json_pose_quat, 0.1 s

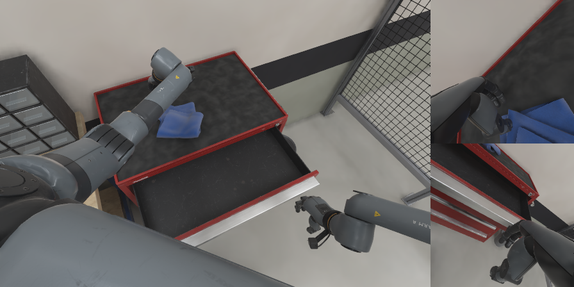R 394 -193 901, -7 -6 -100, 86 51 -9, 51, tips 17 13 123, 27 81 125, 6 81 125, -16 82 121. L 632 424 1006, -25 -4 -97, -61 -77 18, 34, tips 17 -21 123, 26 -72 125, 6 -72 124, -15 -72 121. Camera 116 23 1663, 50 18 -84, 34 -94 0
{"right": {"position": [0.394, -0.193, 0.901], "rotation": [0.014, -0.494, -0.868, 0.044], "gripper": 0.051, "thumb": [0.017, 0.013, 0.123], "index": [0.027, 0.081, 0.125], "middle": [0.006, 0.081, 0.125], "ring": [-0.016, 0.082, 0.121]}, "left": {"position": [0.632, 0.424, 1.006], "rotation": [0.059, 0.935, -0.332, -0.111], "gripper": 0.034, "thumb": [0.017, -0.021, 0.123], "index": [0.026, -0.072, 0.125], "middle": [0.006, -0.072, 0.124], "ring": [-0.015, -0.072, 0.121]}}

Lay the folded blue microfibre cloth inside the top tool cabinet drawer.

{"right": {"position": [0.393, -0.193, 0.901], "index": [0.027, 0.080, 0.125], "middle": [0.006, 0.082, 0.125], "ring": [-0.016, 0.081, 0.121]}, "left": {"position": [0.631, 0.424, 1.003], "rotation": [0.059, 0.935, -0.332, -0.110], "index": [0.025, -0.071, 0.125], "middle": [0.006, -0.073, 0.124]}}
